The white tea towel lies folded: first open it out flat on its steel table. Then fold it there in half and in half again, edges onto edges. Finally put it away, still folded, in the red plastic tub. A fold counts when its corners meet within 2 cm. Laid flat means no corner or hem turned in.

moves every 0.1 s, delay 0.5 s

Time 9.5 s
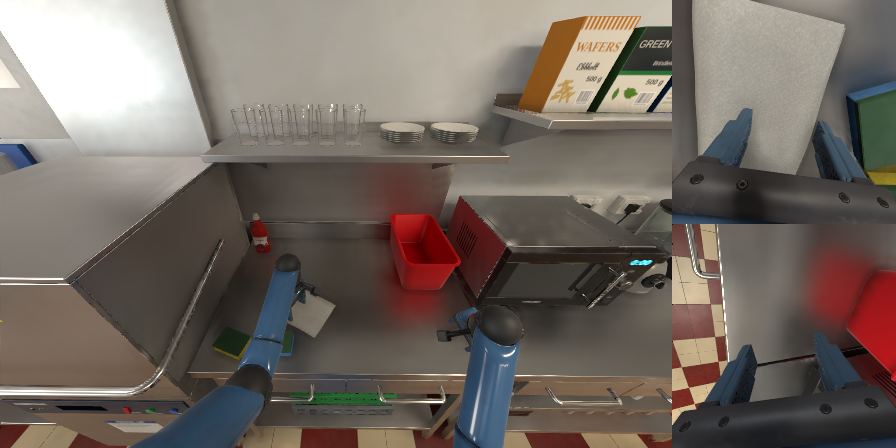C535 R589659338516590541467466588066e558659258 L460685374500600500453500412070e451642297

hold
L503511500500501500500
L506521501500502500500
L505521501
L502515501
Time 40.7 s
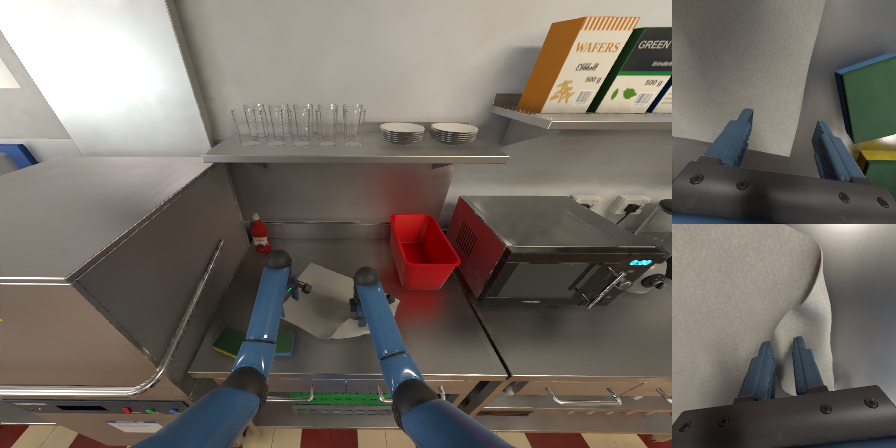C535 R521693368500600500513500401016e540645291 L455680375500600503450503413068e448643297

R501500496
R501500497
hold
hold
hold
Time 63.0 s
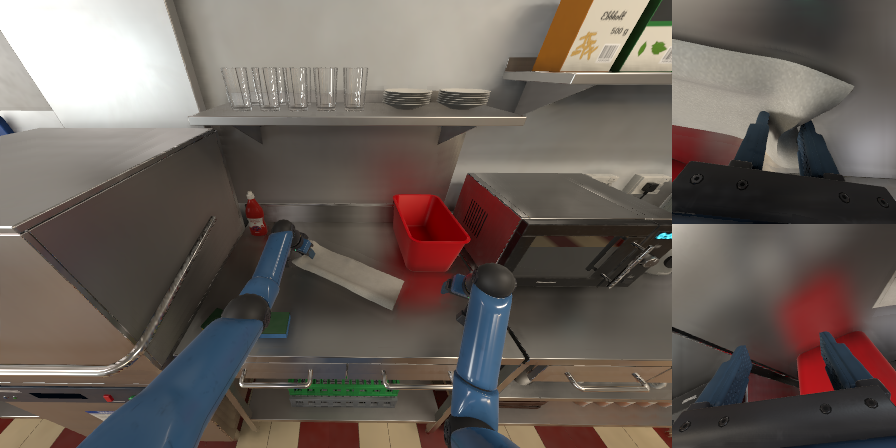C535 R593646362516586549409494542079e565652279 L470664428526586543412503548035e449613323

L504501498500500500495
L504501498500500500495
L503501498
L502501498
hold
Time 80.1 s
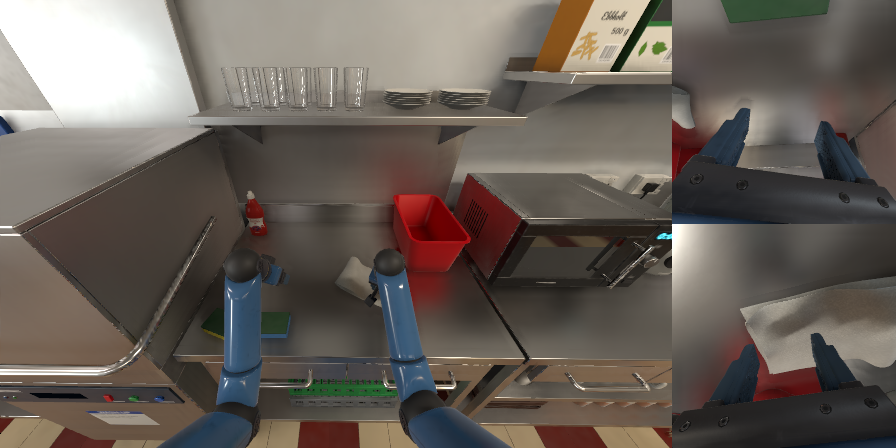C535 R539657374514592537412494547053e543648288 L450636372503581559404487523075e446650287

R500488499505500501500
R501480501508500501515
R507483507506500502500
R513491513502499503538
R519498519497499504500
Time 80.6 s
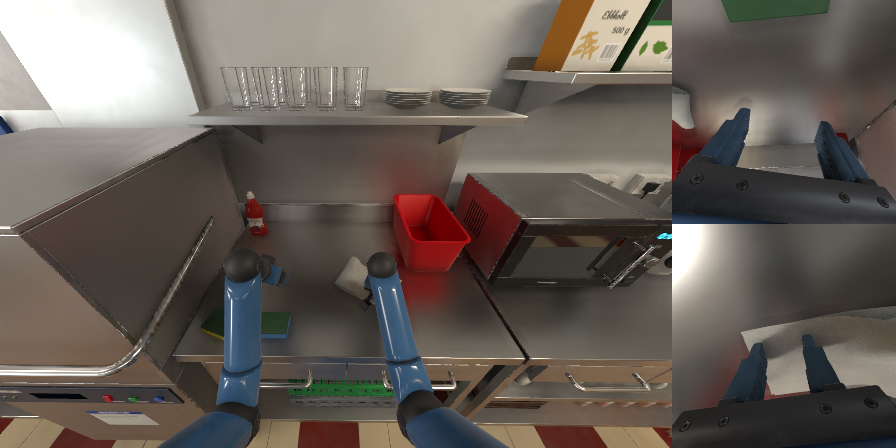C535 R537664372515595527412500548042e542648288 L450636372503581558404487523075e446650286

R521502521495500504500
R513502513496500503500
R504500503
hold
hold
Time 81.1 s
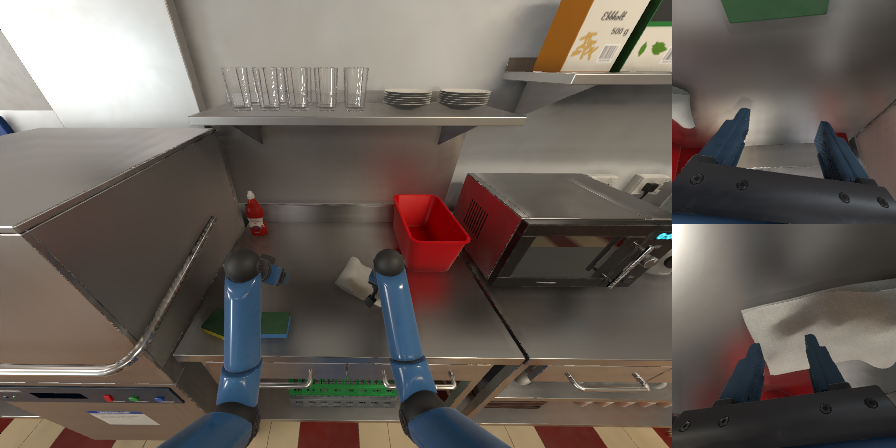C535 R540657375512593536412493547055e544647289 L450636372503581559404487523075e446650287

hold
hold
R500501501
R500501501
hold
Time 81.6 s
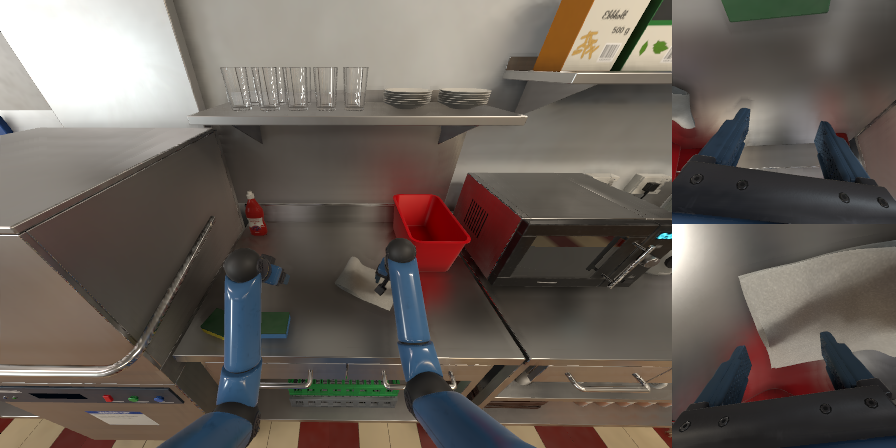C535 R546658380508595530412492547080e547643295 L450636372503581558404487523075e446650286

hold
R501504503494500502500
R502509506489500503497
R502511506489499503500
R501511504492499503500
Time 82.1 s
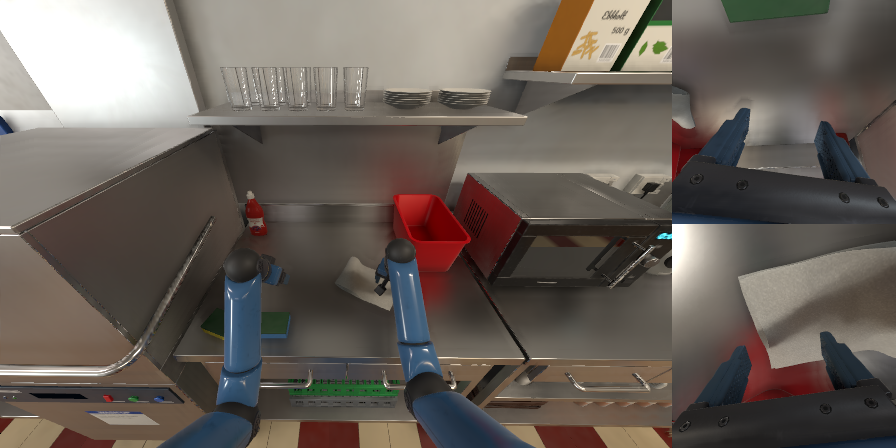C535 R546658381508595530412492547080e547643295 L450636372503581558404487523075e446650286

R501511502496500502500
R500510500
R500506499
R499502499500500500488
R497501501
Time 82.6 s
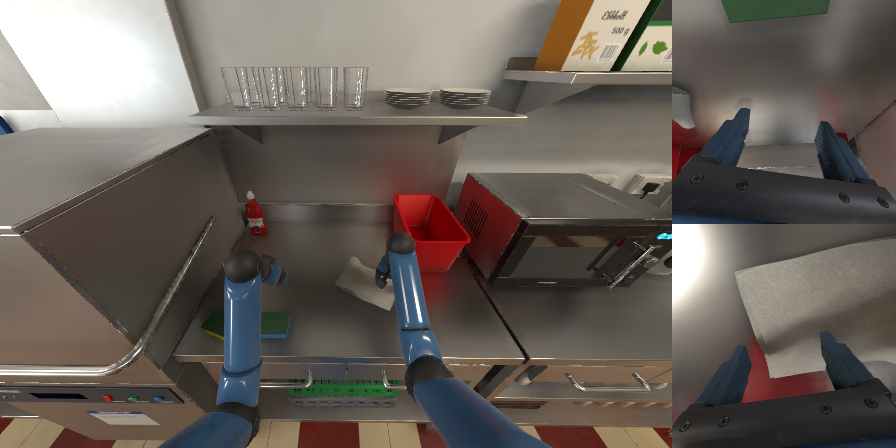C535 R547662383504599517412495547080e548639300 L449636372503581558404487523075e446650286

R495501503500500499490
R494501504500500499490
R494501503500500500490
R493501503500500500490
R494501503500500500490
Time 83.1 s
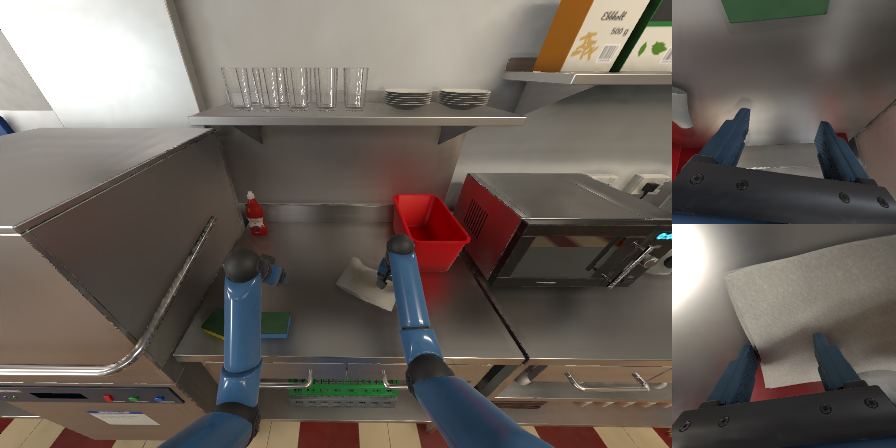C535 R546665383503599515412495548065e549638301 L450636372503581559404487523075e446650287

R495501503500500500490
R495501503500500499490
R495501503500500499490
R496501502500500500490
R497501502
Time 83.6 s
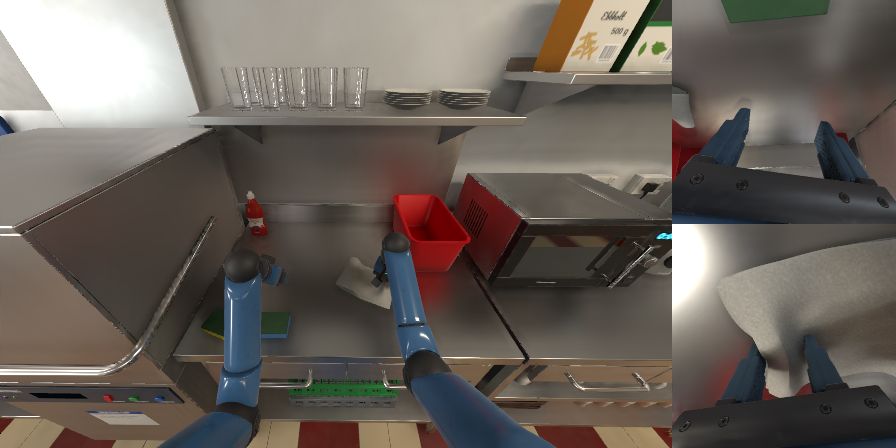C535 R543665385503599515412495548038e547637303 L449636372503581559404487523075e446650287

R497501502500500500492
R496501502
R496501502
hold
hold
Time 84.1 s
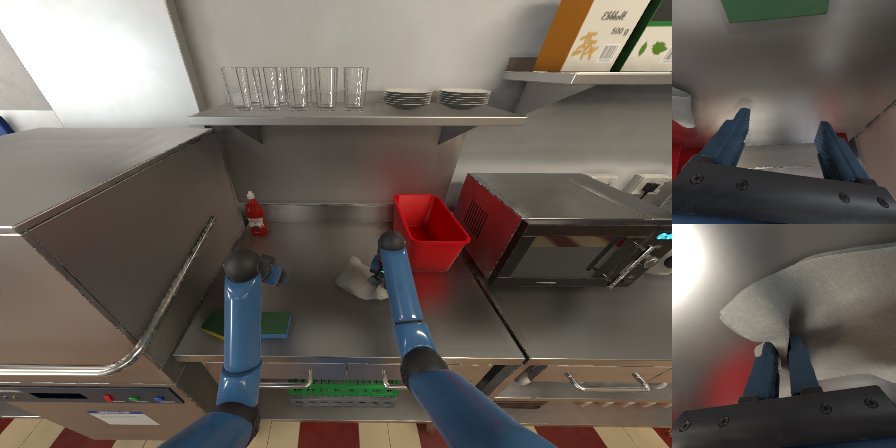C535 R541665387503599515412495548017e546636304 L450636372503581559404487523075e446650287

hold
R497487502504500500500
R494472503509500501500
R493466503512500501500
R494468502511500501500
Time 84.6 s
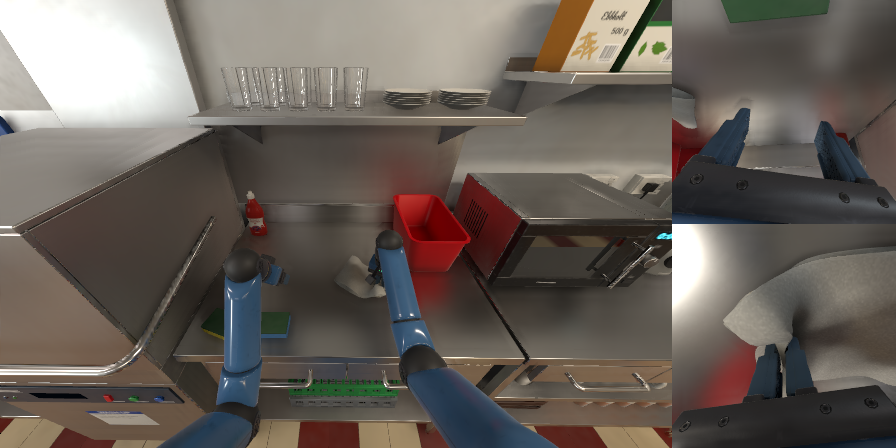C535 R539665387503599515412495548011e545635304 L450636372503581559404487523075e446650287

R497480501506500501500
hold
hold
hold
hold
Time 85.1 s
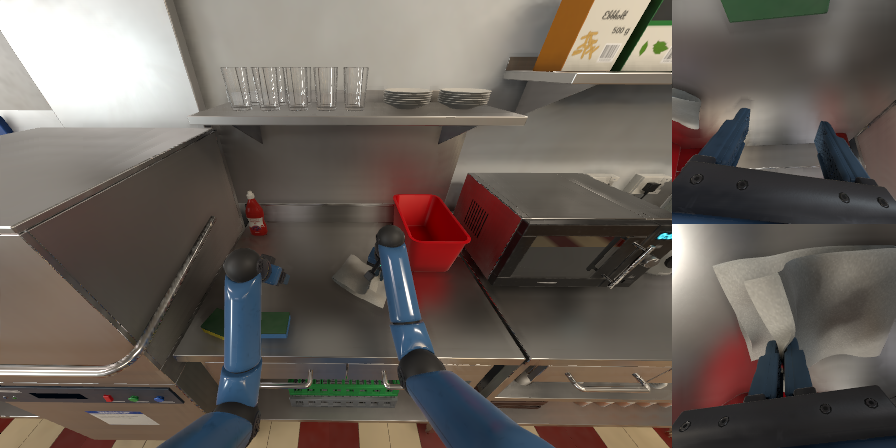C535 R537653388502596528412488547010e544636303 L450636372503581558404487523075e446650286

hold
hold
R502509498496503500500
R504519496492505500500
R504521496491504500500
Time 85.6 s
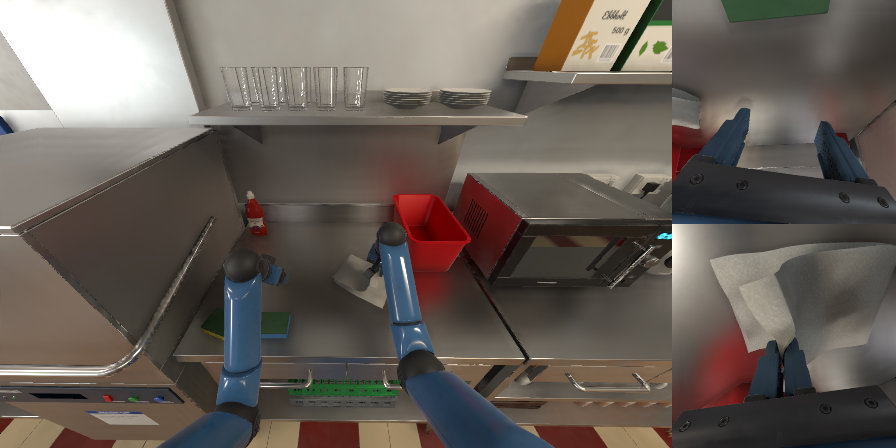C535 R536650389501595531412486546010e544636303 L449636372503581558404487523075e446650286

R501519497492502500500
R498516499493501499500
R496512501494500499500
R495507502495500500500
R493503503495500500500
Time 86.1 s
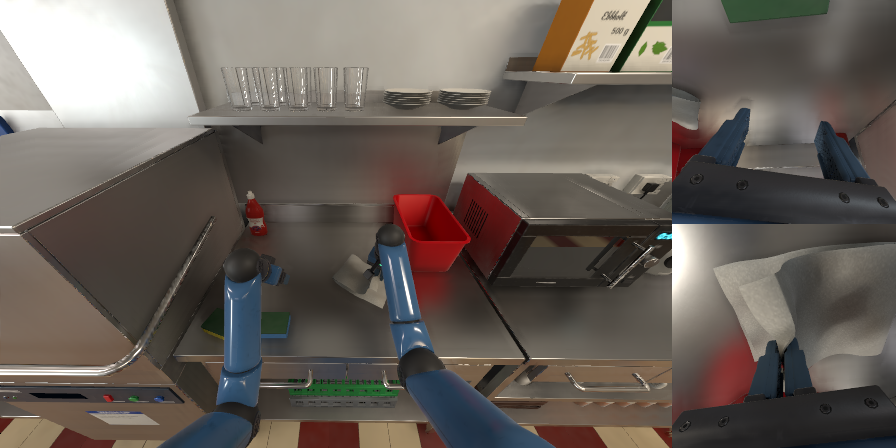C535 R538656388502597524415490551010e544636303 L450636372503581558404487523075e446650287

R492502505495500499500
R493502504496500499500
R496500502498500500500
R498499500
hold
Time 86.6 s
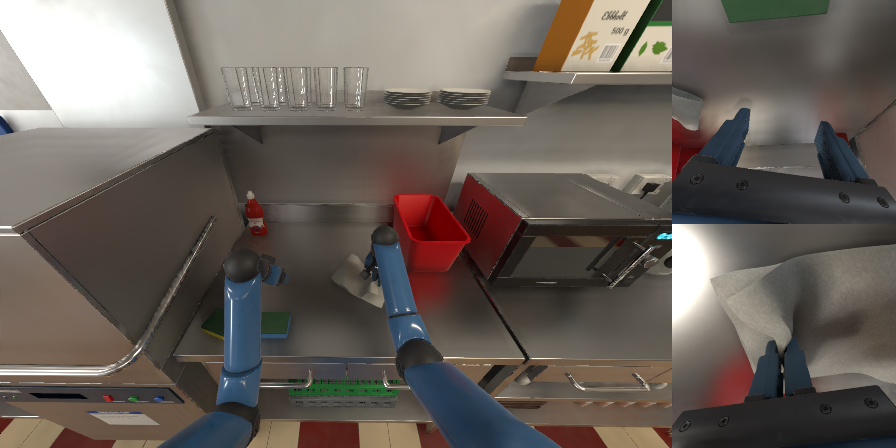C535 R536663388503599511415497553010e544633307 L450636372503581559404487523075e446650287

hold
R500500500
hold
L507503507498502500489
L520508519495504500500
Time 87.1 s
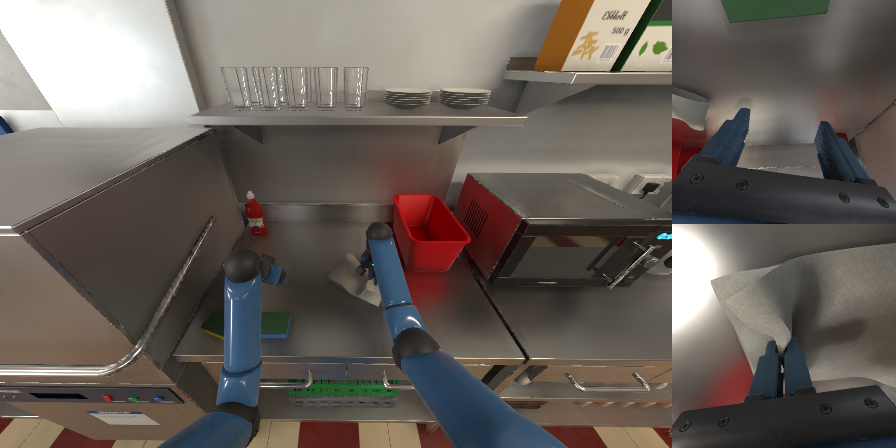C535 R533663389504600506415500553010e542628310 L450636372503581558404487523075e446650286

L529511528493506500477
L531512531492507500500
L531512531492507500488
L530511530492507500500
L530511529493507500489
L531511529493507500500
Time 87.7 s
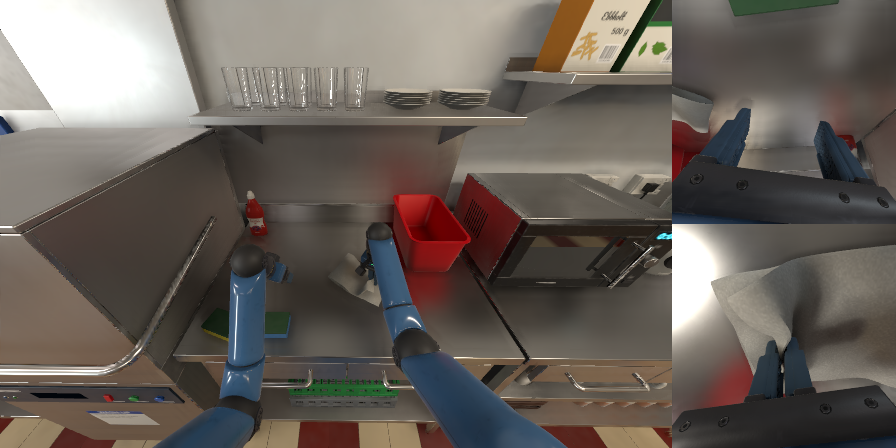C535 R533663390504600506415500553010e542628310 L454638376504583555404488526066e447648290

L531511530492506500489
L530512531492506500500
L529513529493507499491
L528513526494506499500
L523515519496504500500
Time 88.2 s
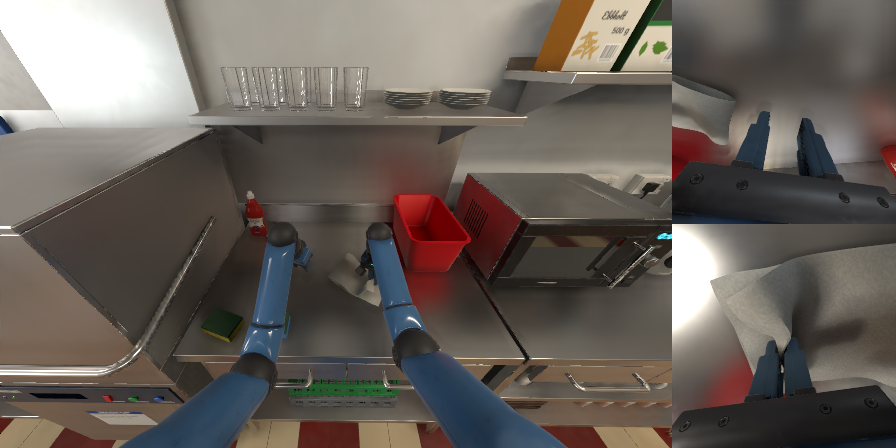C535 R533663389504600506415500553010e542628310 L471645393510591540409493540029e454636304

L517518511
L513521506
L511522504
L511518502
L512510499
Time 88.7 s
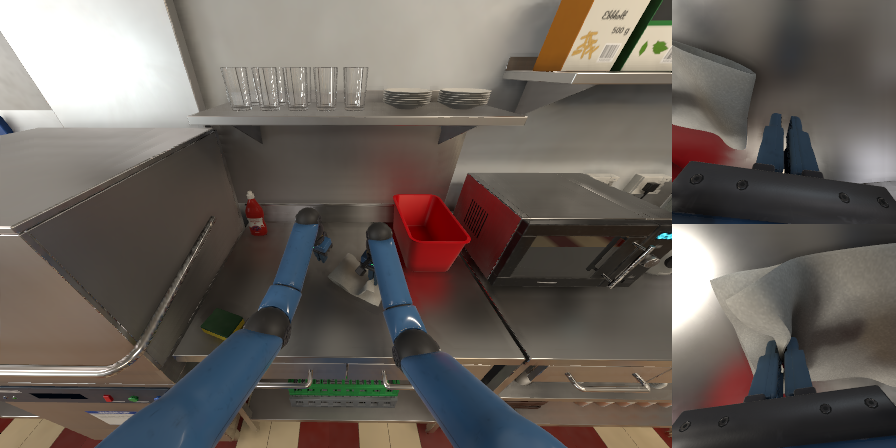C535 R533663389504600506415500553010e542628310 L487653409514596524414500551009e461616319

R499500501 L509503497
R496499502
R493499504
R492499505
R494502503
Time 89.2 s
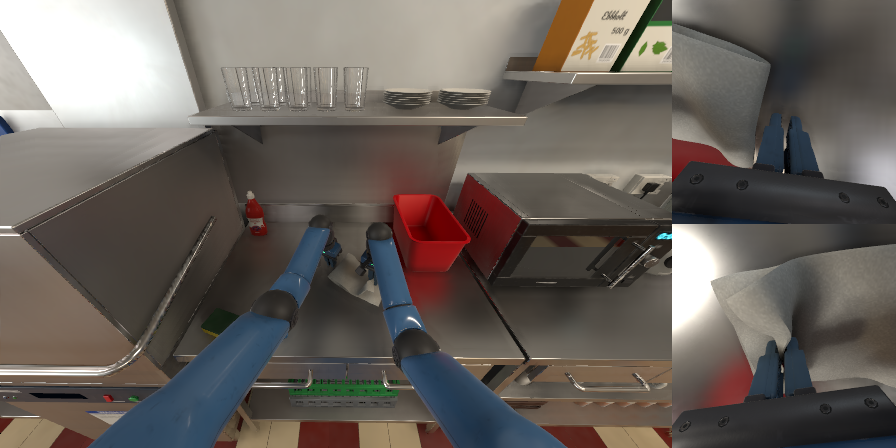C535 R533663389504600506415500553010e542628310 L495664413515596523415500553009e466608322

R498505501
R500506500
R500503500
hold
hold
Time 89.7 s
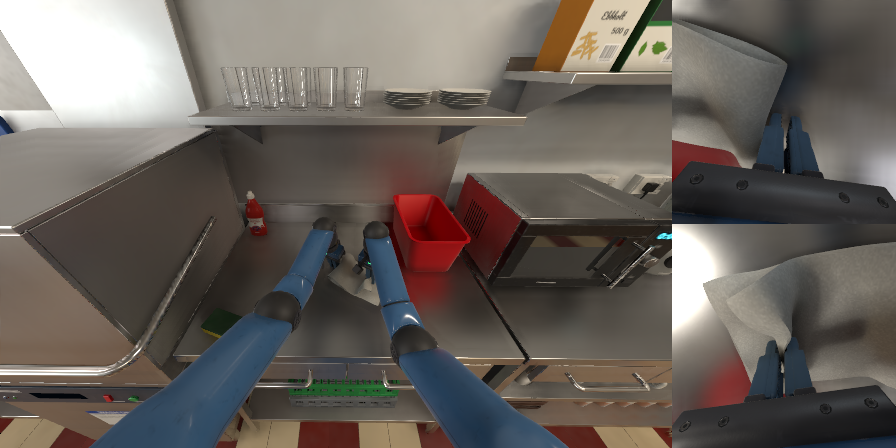C535 R531663391504600506415500553010e540626312 L497665412515596523415500553009e467609322

L500500500
hold
R500501500499500500513
R500501500498500498500
R501501499498500496527
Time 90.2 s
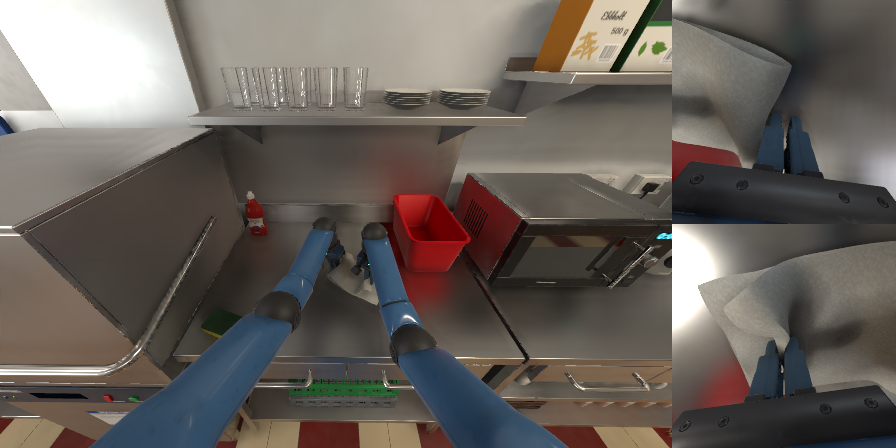C535 R530665392504600506415500553010e540626312 L497665412515596523415500553009e467609322

R503501498498500497500
R505501497498500498524
R506501496
R506501495500499499515
R507501495
R507501495500500499513
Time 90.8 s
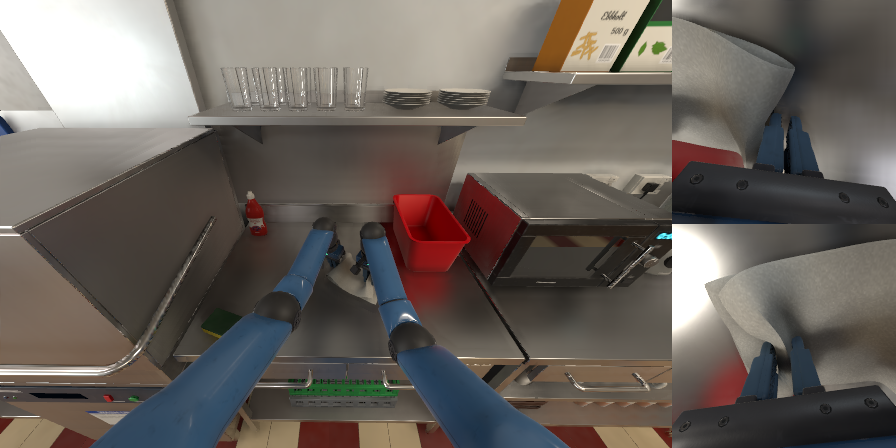C535 R530665392507600504415504553027e539625312 L497665412515596523415500553009e467609322

R508501495
R507501496499500500500
R507501496
R507501496
R505503497502500503500
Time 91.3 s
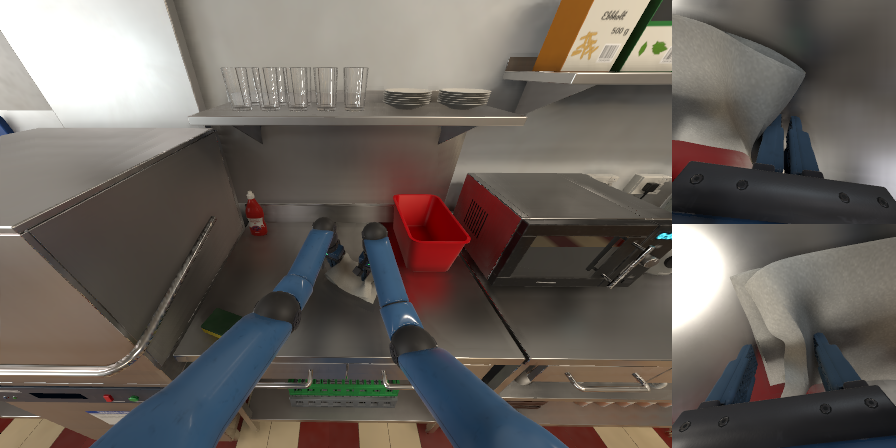C535 R533664390509600504415506552066e540627311 L497665412515596523415500553009e467609322

R502504498504500506500
R501504499504500506500
R501503500503500505500
R500502499502500503500
hold
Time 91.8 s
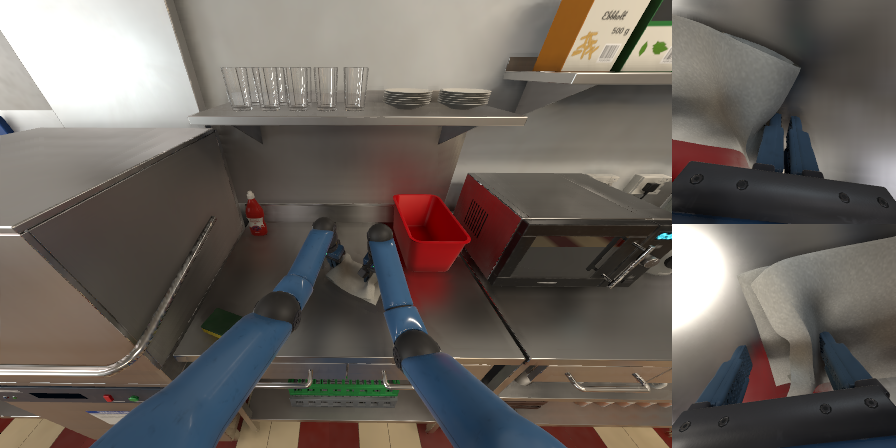C535 R537664387508600503415506553078e542629310 L497665412515596523415500553009e467609321

hold
hold
hold
R500502500498501498500
R501500500497501496488
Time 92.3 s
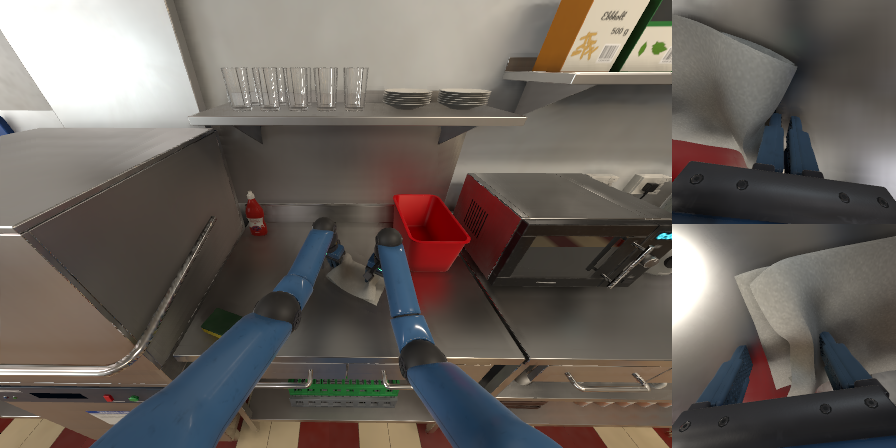C535 R537665387499600510415494552078e545633306 L497665412515596523415500553009e467609322

R500499500497500496500
R499499500498500497476
R498499501499500498500
R496500502500500499480
R495500503
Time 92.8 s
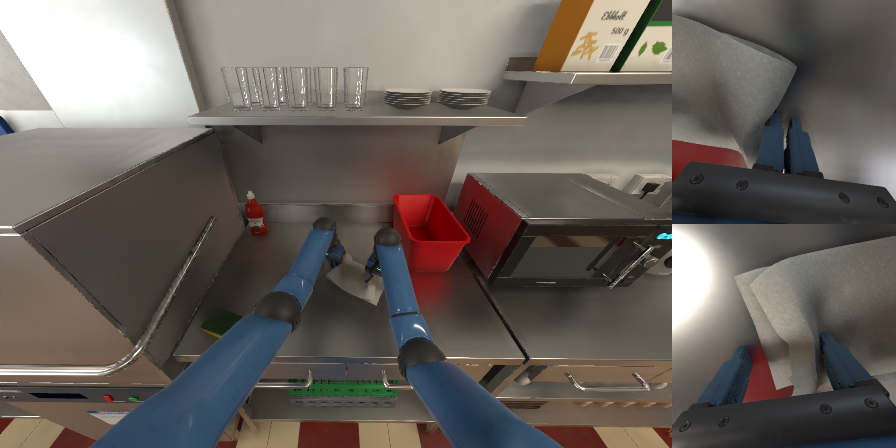C535 R537665387502600508415497553078e545632307 L497665412515596523415500553009e467609322

R495500503500500499488
R494501504
R494501504500500500490
R494500503
R494500503500500500490
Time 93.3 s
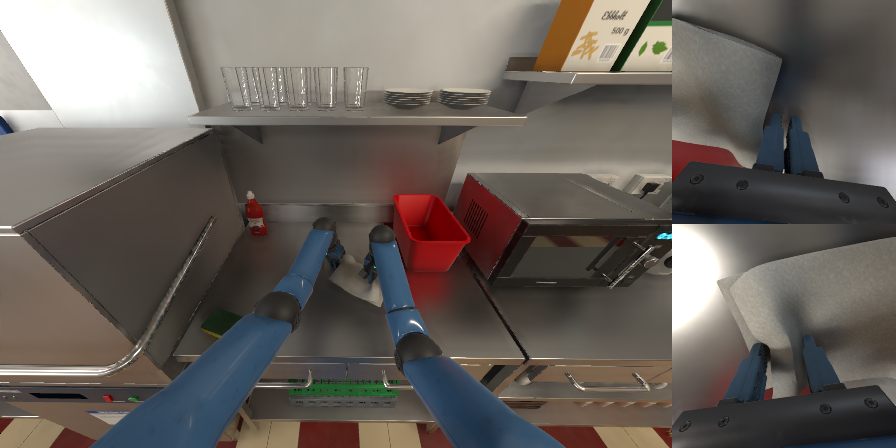C535 R536665388505600505415502553042e543630309 L497665412515596523415500553009e467609321

R494501504
R495501503500500500497
R495500503
R495500503
R497501502
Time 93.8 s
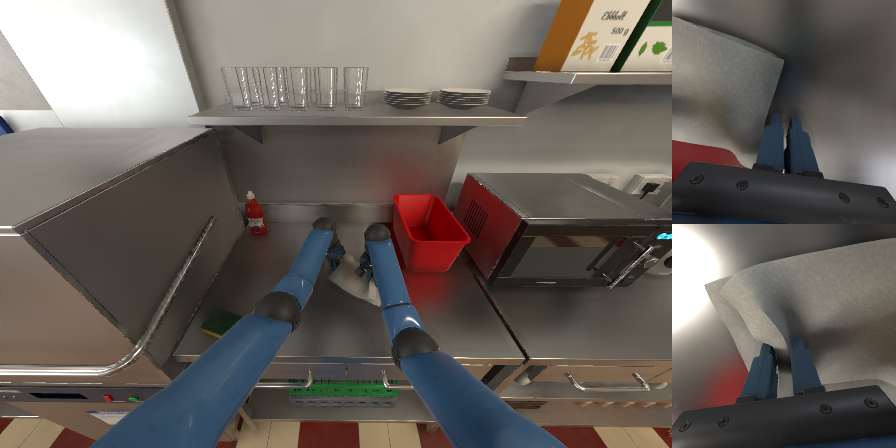C535 R533665390506600505415502553014e541628310 L497665412515596523415500553009e467609321

R499501501500500501500
hold
R500499500
R500493500501500500500
R500487500501500501500
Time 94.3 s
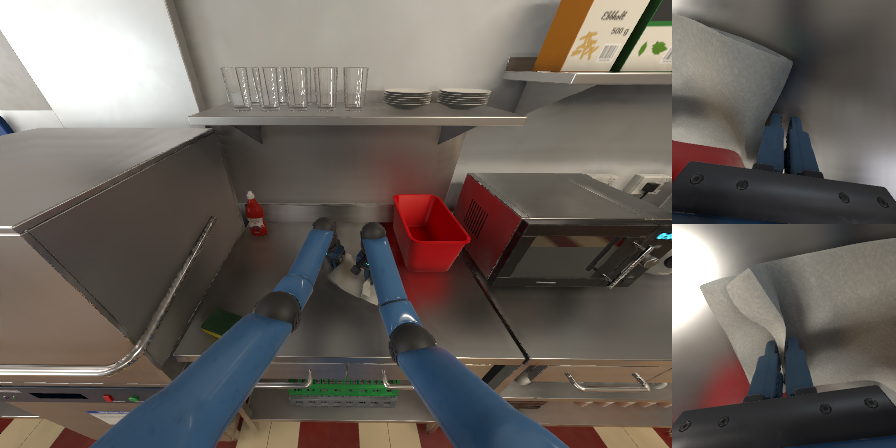C535 R530665392506600505415502553011e540626312 L497665412515596523415500553009e467609321

R500490499
hold
R500499500
R500499500
hold
